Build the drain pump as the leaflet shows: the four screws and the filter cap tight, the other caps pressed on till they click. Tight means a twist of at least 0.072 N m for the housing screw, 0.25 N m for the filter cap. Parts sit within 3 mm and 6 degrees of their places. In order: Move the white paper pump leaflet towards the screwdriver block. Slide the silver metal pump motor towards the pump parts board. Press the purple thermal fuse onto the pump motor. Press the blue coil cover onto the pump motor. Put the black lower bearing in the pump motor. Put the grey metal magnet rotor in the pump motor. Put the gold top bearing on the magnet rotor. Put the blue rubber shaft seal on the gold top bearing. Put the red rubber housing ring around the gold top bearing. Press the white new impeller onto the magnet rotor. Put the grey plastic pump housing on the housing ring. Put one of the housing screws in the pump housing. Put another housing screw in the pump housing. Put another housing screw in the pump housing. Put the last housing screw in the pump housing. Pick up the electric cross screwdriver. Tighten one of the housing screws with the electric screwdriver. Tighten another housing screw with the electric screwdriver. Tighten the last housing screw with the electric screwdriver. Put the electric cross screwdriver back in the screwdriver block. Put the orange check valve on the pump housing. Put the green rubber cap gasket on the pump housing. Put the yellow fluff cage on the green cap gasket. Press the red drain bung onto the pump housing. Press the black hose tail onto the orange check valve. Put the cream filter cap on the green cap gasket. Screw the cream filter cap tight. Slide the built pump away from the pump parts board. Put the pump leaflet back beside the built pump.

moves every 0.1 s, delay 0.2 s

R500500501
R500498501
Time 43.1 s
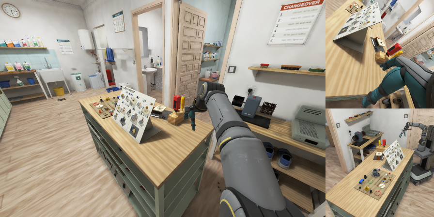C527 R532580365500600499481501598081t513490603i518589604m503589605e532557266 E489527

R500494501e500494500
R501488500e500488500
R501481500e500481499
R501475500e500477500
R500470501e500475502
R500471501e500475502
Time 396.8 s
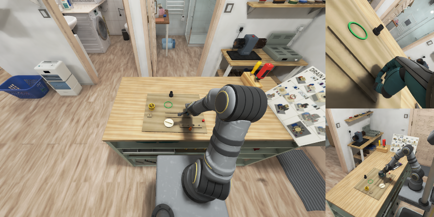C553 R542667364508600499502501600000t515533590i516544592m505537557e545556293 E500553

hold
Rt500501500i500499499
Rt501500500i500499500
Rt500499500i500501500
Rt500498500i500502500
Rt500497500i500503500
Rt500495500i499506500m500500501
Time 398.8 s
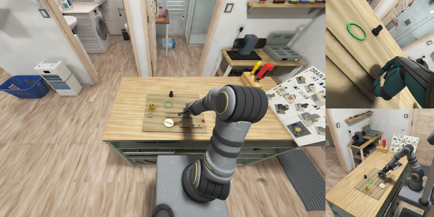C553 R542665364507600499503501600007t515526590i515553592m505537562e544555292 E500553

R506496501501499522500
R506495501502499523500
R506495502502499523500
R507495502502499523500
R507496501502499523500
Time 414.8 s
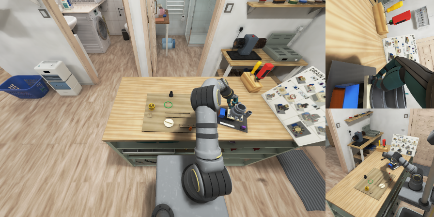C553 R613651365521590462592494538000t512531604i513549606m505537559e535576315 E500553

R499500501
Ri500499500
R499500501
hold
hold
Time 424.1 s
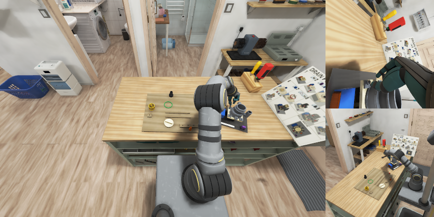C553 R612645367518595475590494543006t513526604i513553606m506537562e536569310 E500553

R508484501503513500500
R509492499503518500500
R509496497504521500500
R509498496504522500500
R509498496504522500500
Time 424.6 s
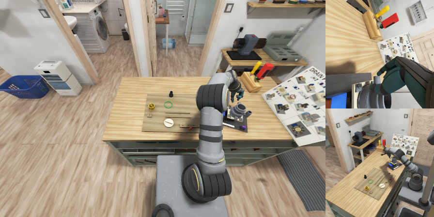C553 R614638368514596475595494531016t513520604i513560606m506537562e538570310 E500553

R509498496504522500500
R509498496504522500500
R508499496504521500500
R507500497504520500500
R507501498503517500500
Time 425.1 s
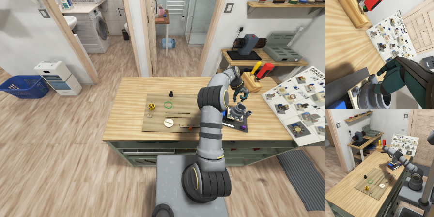C553 R618637366506597478600493497017t513519604i513560606m506537562e542576315 E500553

R506502498503514501500
R505506498
R504510498501504500500
R502513499
R501514499
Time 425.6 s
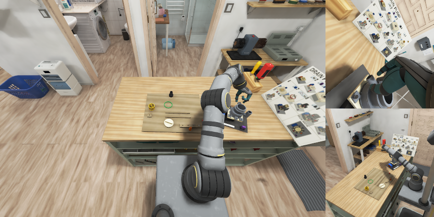C553 R620638365500598482596495472017t513519604i513560606m506537562e547582318 E500553

R500510500
hold
hold
hold
R499500500
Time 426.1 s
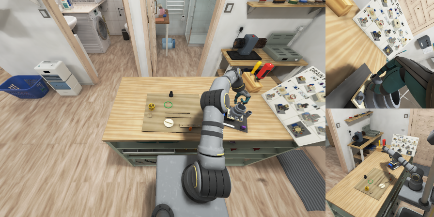C553 R621643365500598482596495471017t513519604i513560606m506537562e547584318 E500553

hold
R498499501
R499499502
R499499502
R499500502
hold
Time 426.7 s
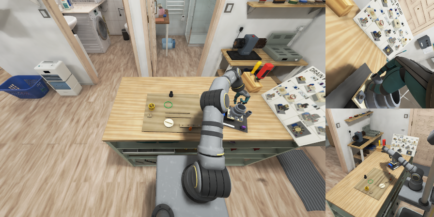C553 R620643366500598482596495471017t513519604i513560606m506537562e547584319 E500553

hold
hold
hold
hold
hold
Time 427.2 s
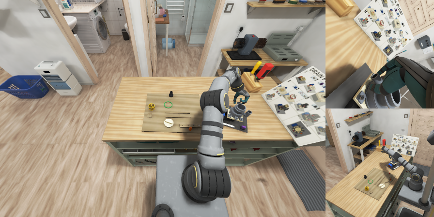C553 R620643366500598482596495471017t513519604i513560606m506537562e547584319 E500553

R500499501
hold
R500500502
hold
hold
hold
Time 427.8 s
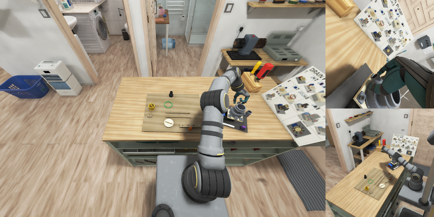C553 R620642366500598483596495471017t513519604i513560606m506537562e547584319 E500553

Ri500499499
hold
hold
hold
hold
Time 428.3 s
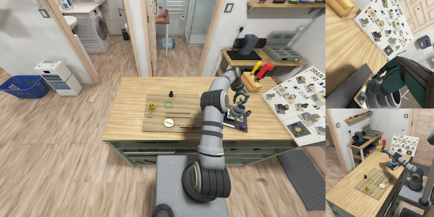C553 R620643367500598482596495471017t513519604i513559605m506537562e547585319 E500553

hold
hold
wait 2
R502500507500499500500
R502501513500496500500
R497502513499491500500
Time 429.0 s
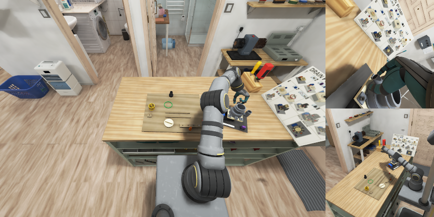C553 R620643367500598482596495471017t513519604i513559605m506537562e547585319 E500553

R490503508498485500500i500500501
R484503503498481500500
R481504500498479500500
R480504500498478500500
R479504500498478500500
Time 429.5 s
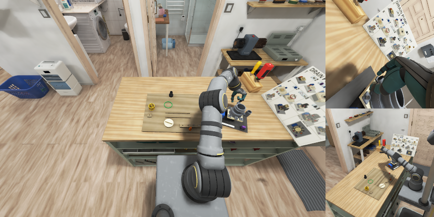C553 R617644371503598481599494487017t513519604i513560606m506537562e545583319 E500553

R480504500498479500500
R482505500498480500500
R485506499498482500500
R487507498499484500500
R489509495499486500500
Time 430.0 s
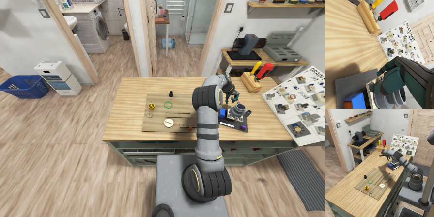C553 R609646371510597480598494520017t513519604i513560606m506537562e536574313 E500553

R490510493499487500500
R494508492499491500500
R497505493499494501500
R501503495
R501501498
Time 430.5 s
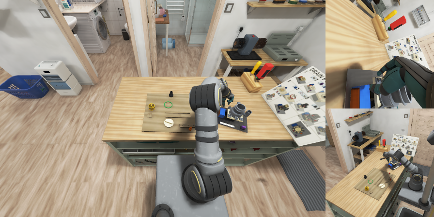C553 R605649369514597481592494539017t513519604i513560606m506537562e532569309 E500553

hold
hold
R501500499
R502500498
R502500497
R502499497
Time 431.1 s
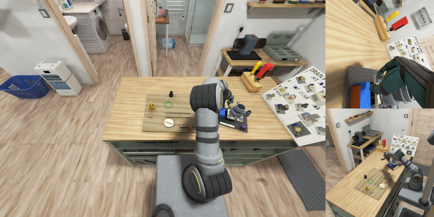C553 R604650367514597481590495543017t513519604i513560606m506537562e532568309 E500553

R502499497
R502499497
R502500498
R502500498
hold
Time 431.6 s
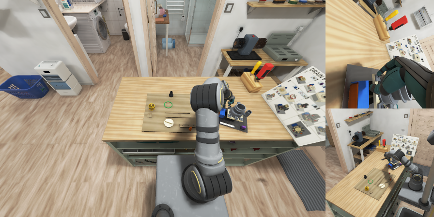C553 R605650366514597481590495543017t513519604i513560606m506537562e532568308 E500553

hold
hold
hold
R499500504
R498500508500502500500
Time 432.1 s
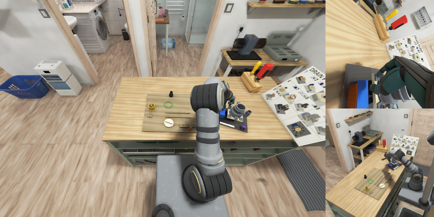C553 R605650365514597481590495543017t513519604i513560606m506537562e532568308 E500553

R499500509501507500500
R500500506501512500500
R502500505501516500500
R504500505501520500500
R504500506501522500500
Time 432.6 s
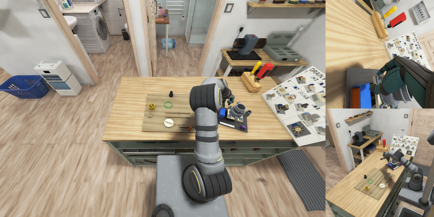C553 R605650368512597480594495534017t513519604i513560606m506537562e532570310 E500553

R504500507501522499500
R504500506500522500500
R504499505500522500500
R505500504501522500500
R506500503501522500500
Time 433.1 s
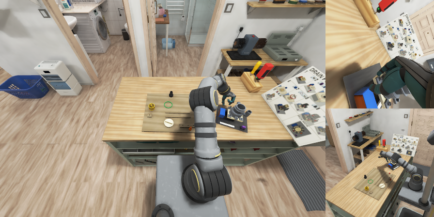C553 R606650371506597478600494501017t513519604i513560606m506537562e535579317 E500553

R506500502501522500500
R506499501501521500500
R505500501501517500500
R504500500500512500500
R503500500500507500500
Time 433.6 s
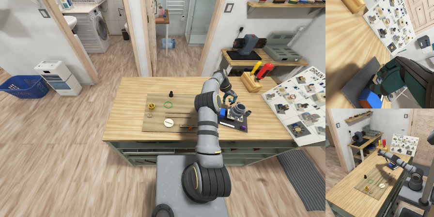C553 R608650372499598479595494468017t513519604i513560606m506537562e543590322 E500553

R501500499
hold
hold
hold
R500499500498496500500
